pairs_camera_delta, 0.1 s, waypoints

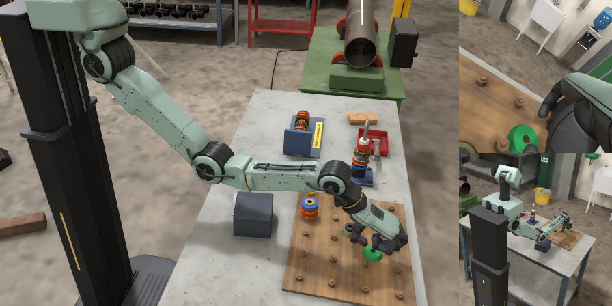R 397 255 1149, 7 82 57, 94 14 -31, 29, tips 22 23 129, 22 90 131, 8 52 90, -14 48 80. Base. Camera 894, -2 -83 -56

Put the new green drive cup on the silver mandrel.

position x=-5 y=+8 z=+6 rotation rx=+0.0 ry=-0.1 rz=+0.1 grip=+1 index index_x=+0 index_y=+0 index_z=+0 middle middle_x=+0 middle_y=+0 middle_z=+0 ring ring_x=+0 ring_y=+0 ring_z=-1
